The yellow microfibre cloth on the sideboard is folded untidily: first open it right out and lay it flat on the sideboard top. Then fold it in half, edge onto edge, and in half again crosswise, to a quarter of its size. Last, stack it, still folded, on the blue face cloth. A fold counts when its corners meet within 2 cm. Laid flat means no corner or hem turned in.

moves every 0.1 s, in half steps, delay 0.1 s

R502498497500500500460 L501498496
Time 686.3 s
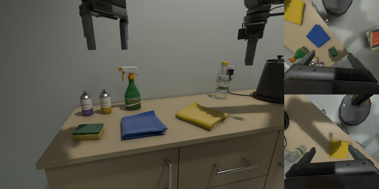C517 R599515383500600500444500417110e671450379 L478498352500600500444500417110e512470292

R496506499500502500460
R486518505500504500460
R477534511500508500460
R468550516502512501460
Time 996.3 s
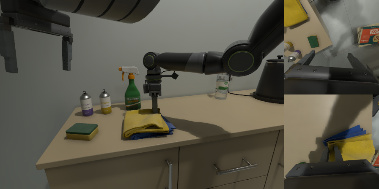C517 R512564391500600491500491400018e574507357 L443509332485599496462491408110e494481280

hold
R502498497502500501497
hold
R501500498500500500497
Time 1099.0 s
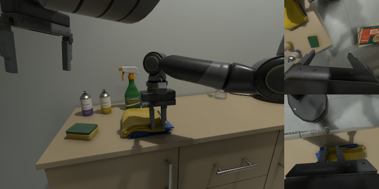C517 R511563358501600493401500487025e576517328 L443509332485599496462491408110e494481280

R501496498
hold
hold
R501502498504500501503
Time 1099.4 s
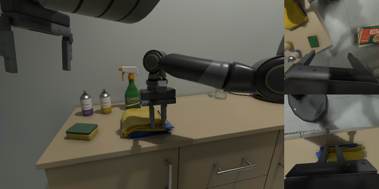C517 R511563358501600493401500487025e576517328 L443509332485599496462491408110e494481280

R501508498512502501500
R502510497513502502500
R504508498510502503500
hold
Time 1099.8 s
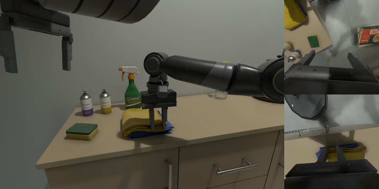C517 R511565358499600501401500488028e577518323 L443509332485599496462491408110e494481280

hold
hold
R501498498501502498497
R501496498501504498500
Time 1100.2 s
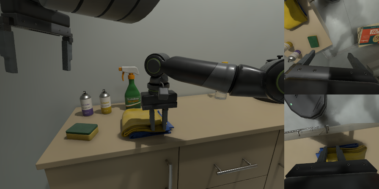C517 R512565358500600502401500489028e576518323 L443509332485599496462491408110e494481280

hold
R501498498
R501498498500500500497
hold
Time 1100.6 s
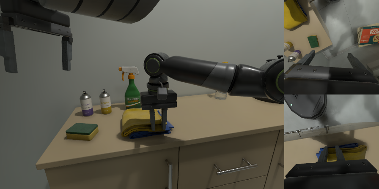C517 R511564358500600502401500490023e576518323 L443509332485599496462491408110e494481280

R501498498500500500497
hold
R503500500500500500497
hold
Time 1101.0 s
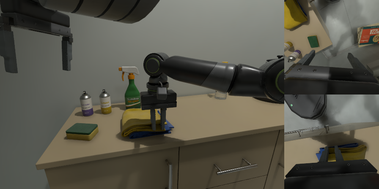C517 R511564358500600502401500490017e576518323 L443509332485599496462491408110e494481280

R501498498502500501497
R501498498
R502498497500500500497
hold
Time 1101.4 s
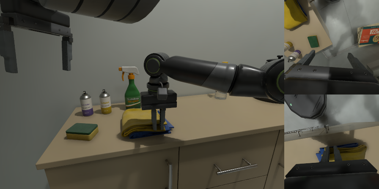C517 R511564358500600502401500490011e576518322 L443509332485599496462491408110e494481280

R501498498500500500497
hold
R501498498500500500497
hold
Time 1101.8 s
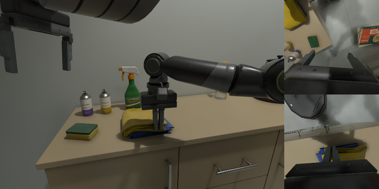C517 R511564358500600502401500490000e576518322 L443509332485599496462491408110e494481280

hold
R503504500
R504508501
R506504502
R507500500
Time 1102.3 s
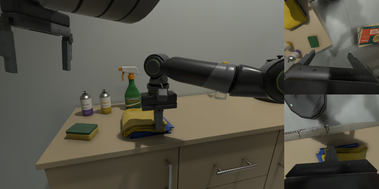C517 R512566358500600502401500490000e577518323 L443509332485599496462491408110e494481280

R510498500
R510498500
hold
R504500498
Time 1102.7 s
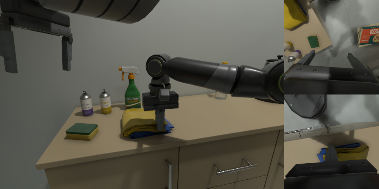C517 R513566358500600502401500490000e578518323 L443509332485599496462491408110e494481280

hold
hold
R500492497499496502529
R500488497497490500500
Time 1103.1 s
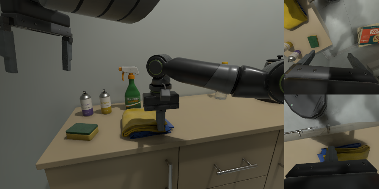C517 R513566358500600502401500489000e578518322 L443509332485599496462491408110e494481280

R496488499496488499500
R491492499494486498500
R491496496494486498500
R492498497496490499500
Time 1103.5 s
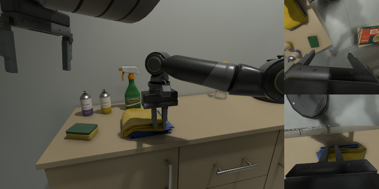C517 R512564358501600498402500480029e576517325 L443509332485599496462491408110e494481280

R497498498497494500500
hold
hold
hold
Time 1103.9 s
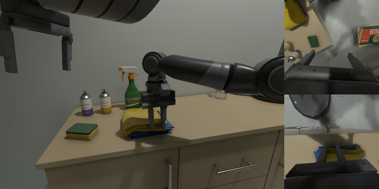C517 R511564358501600497403500476029e575517326 L443509332485599496462491408110e494481280

hold
R500500503
R501502506
R500504503
R502506501
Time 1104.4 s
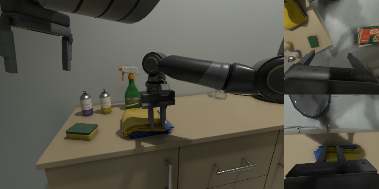C517 R511564359501600496403500476029e575517327 L443509332485599496462491408110e494481280

R502508501
R501508498
R501504498
hold
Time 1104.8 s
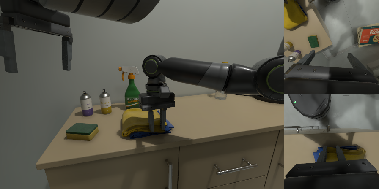C517 R511566359501600496403500476029e576517327 L443509332485599496462491408110e494481280

hold
R501502498
hold
R501502498
hold
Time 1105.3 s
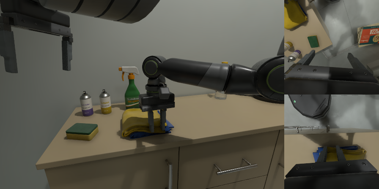C517 R511567359501600497403500476029e576517327 L443509332485599496462491408110e494481280

hold
hold
R501498498500500500497
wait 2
R501500498500500500497
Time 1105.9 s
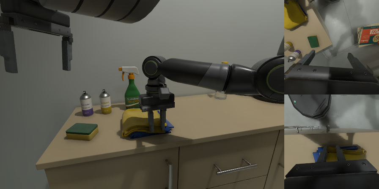C517 R511567359501600497403500476026e575517327 L443509332485599496462491408110e494481280

hold
R504500498502500501497
hold
R501498498500500500497
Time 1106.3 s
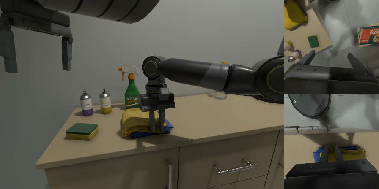C517 R511567359501600497403500476020e576517327 L443509332485599496462491408110e494481280

hold
R501500498500500500497
hold
R503500500500500500497
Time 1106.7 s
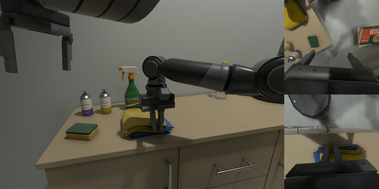C517 R511567359501600497403500476014e576517327 L443509332485599496462491408110e494481280

hold
R501498498500500500497
R501498498
R501498498500500500497
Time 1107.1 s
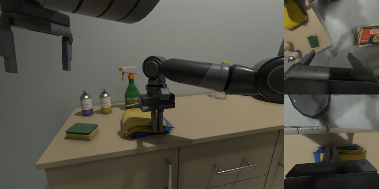C517 R511567359501600497403500476008e576517327 L443509332485599496462491408110e494481280

hold
hold
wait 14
R503494500500502500500
R504490498500504500500
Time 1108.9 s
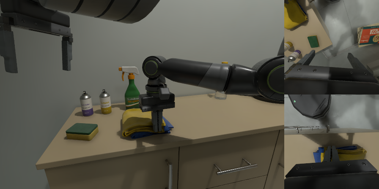C517 R511566359501600497403500477003e576517327 L443509332485599496462491408110e494481280

R504488498500506500500
R507490498500506500500
R508492499500506500500
R511496498500506500500
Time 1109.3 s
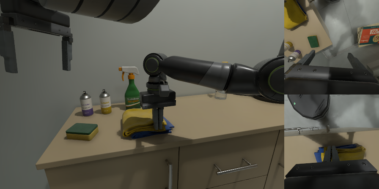C517 R512564359501600497402500481003e576517327 L443509332485599496462491408110e494481280

R511496498500506500500
R511496498500506500500
R508498499
hold
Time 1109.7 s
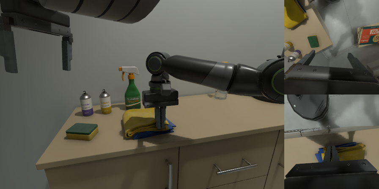C517 R514564359501600496401500485003e578518326 L443509332485599496462491408110e494481280

hold
hold
R501498498500500500526
hold
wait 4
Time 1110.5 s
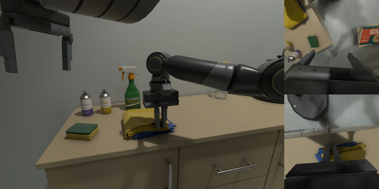C517 R514564359501600496401500485025e578518326 L443509332485599496462491408110e494481280

hold
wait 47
R501496498500498500500
R501494498500494500500
R502494497502492501500
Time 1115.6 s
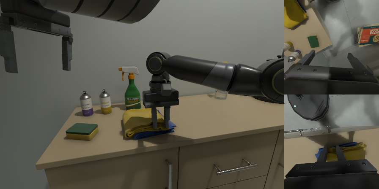C517 R514564359501600496401500484029e578518326 L443509332485599496462491408110e494481280

R502494497502492501500
R502496497500492500500
hold
hold
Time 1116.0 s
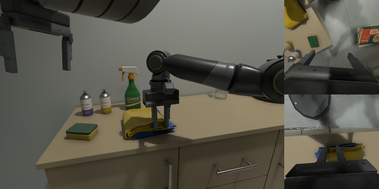C517 R514563359501600497403500478029e578518326 L443509332485599496462491408110e494481280

hold
R500500500498502499500
R496504502497504500500
R496506502
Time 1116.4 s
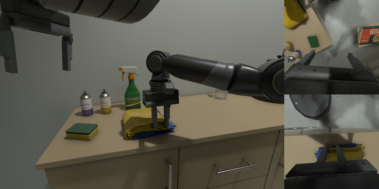C517 R513563359501600496402500479029e577518327 L443509332485599496462491408110e494481280

R500508500
R501510498498500499500
R501510498
R501510498
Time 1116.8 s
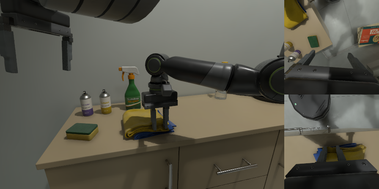C517 R513566359501600495402500479029e577518328 L443509332485599496462491408110e494481280

R501510498
R501506498
hold
hold
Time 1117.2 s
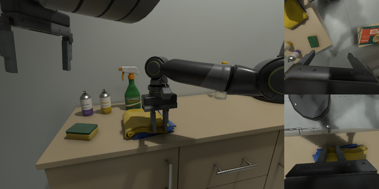C517 R513567359501600495402500479029e577518328 L443509332485599496462491408110e494481280

R501500498500500500497
R502502497
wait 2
R502500497500500500497
hold
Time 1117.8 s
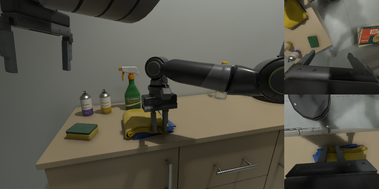C517 R513567359501600495402500479024e577518327 L443509332485599496462491408110e494481280

R503500500500500500497
hold
R504500498500500500497
hold
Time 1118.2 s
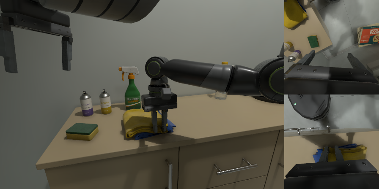C517 R513567359501600495402500479018e577518327 L443509332485599496462491408110e494481280

R501500498500500500497
R501500498
R501500498500500500497
hold
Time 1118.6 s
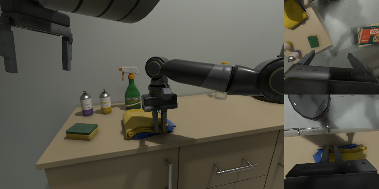C517 R513567359501600495402500479012e577518327 L443509332485599496462491408110e494481280

R501500498500500500497
hold
R501500498500500500497
hold
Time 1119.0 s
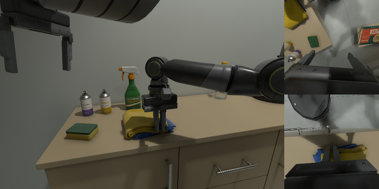C517 R513567359501600495402500479004e577518327 L443509332485599496462491408110e494481280

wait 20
R501500498500502500500
R497502498
R494500498500504500500
R492500497500504500500
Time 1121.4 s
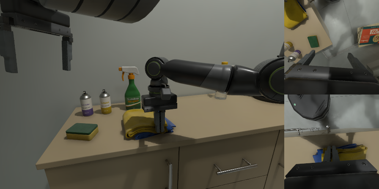C517 R512568359501600495402500481004e577517328 L443509332485599496462491408110e494481280

R491500496500504500500
R491500496500506500500
R491498496500506500500
R492498497500504500500
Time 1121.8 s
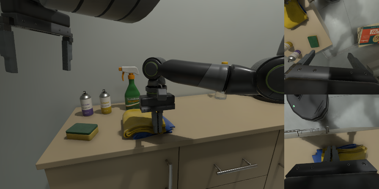C517 R510568358501600495401500485004e575517328 L443509332485599496462491408110e494481280

R497500498
hold
hold
R501498498502500501524
hold
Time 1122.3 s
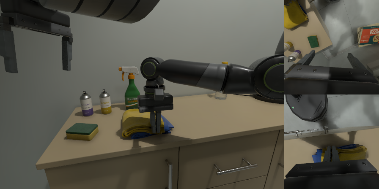C517 R509568358501600495401500486004e575516328 L443509332485599496462491408110e494481280

R504498498
hold
hold
hold
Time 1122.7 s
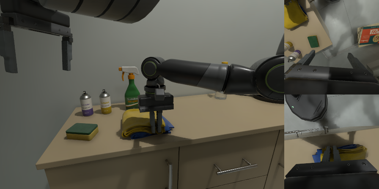C517 R510567358501600495401500486024e575517327 L443509332485599496462491408110e494481280

hold
hold
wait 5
R501486498
R502474497
